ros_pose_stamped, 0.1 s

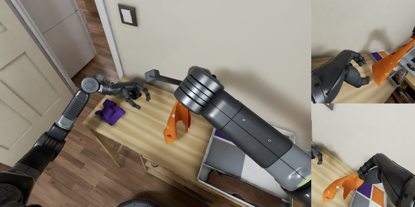R 527 -37 1192, 16 11 -98, 98 12 17, 0, tips 15 40 125, 24 50 126, 7 47 126, -10 43 56, -22 41 51. L 520 154 1030, -19 -84 -50, -97 22 0, 42, tips 15 -18 124, 24 -75 125, 6 -75 125, -10 -40 66, -21 -39 60. Base. Camera 182 -123 1613, 50 31 -81, 47 -88 -5
right_pose: {position: {x: 0.5271, y: -0.0374, z: 1.1921}, orientation: {x: 0.657, y: 0.748, z: 0.093, w: 0.025}}
right_gripper: {position: 0.0000}
right_thumb: {thumb_x: 0.0145, thumb_y: 0.0400, thumb_z: 0.1249}
right_index: {index_x: 0.0245, index_y: 0.0504, index_z: 0.1258}
right_middle: {middle_x: 0.0072, middle_y: 0.0473, middle_z: 0.1259}
right_ring: {ring_x: -0.0099, ring_y: 0.0431, ring_z: 0.0559}
right_little: {little_x: -0.0221, little_y: 0.0415, little_z: 0.0511}
left_pose: {position: {x: 0.5204, y: 0.1536, z: 1.0302}, orientation: {x: 0.539, y: -0.678, z: 0.312, w: 0.391}}
left_gripper: {position: 0.0421}
left_thumb: {thumb_x: 0.0150, thumb_y: -0.0183, thumb_z: 0.1245}
left_index: {index_x: 0.0239, index_y: -0.0754, index_z: 0.1253}
left_middle: {middle_x: 0.0063, middle_y: -0.0755, middle_z: 0.1250}
left_ring: {ring_x: -0.0099, ring_y: -0.0401, ring_z: 0.0659}
left_little: {little_x: -0.0212, little_y: -0.0391, little_z: 0.0599}
base: {forward: 0.0000, left: 0.0000, turn_left: 0.000}

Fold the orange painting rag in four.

right_pose: {position: {x: 0.5271, y: -0.0372, z: 1.1921}, orientation: {x: 0.652, y: 0.752, z: 0.094, w: 0.026}}
right_thumb: {thumb_x: 0.0163, thumb_y: 0.0548, thumb_z: 0.1195}
right_index: {index_x: 0.0222, index_y: 0.0437, index_z: 0.1237}
right_middle: {middle_x: 0.0056, middle_y: 0.0404, middle_z: 0.1222}
right_ring: {ring_x: -0.0100, ring_y: 0.0433, ring_z: 0.0557}
right_little: {little_x: -0.0214, little_y: 0.0407, little_z: 0.0519}
left_pose: {position: {x: 0.5204, y: 0.1535, z: 1.0302}, orientation: {x: 0.539, y: -0.678, z: 0.312, w: 0.391}}
left_thumb: {thumb_x: 0.0149, thumb_y: -0.0175, thumb_z: 0.1247}
left_index: {index_x: 0.0236, index_y: -0.0757, index_z: 0.1257}
left_middle: {middle_x: 0.0063, middle_y: -0.0758, middle_z: 0.1250}
left_ring: {ring_x: -0.0099, ring_y: -0.0400, ring_z: 0.0659}
left_little: {little_x: -0.0209, little_y: -0.0392, little_z: 0.0600}
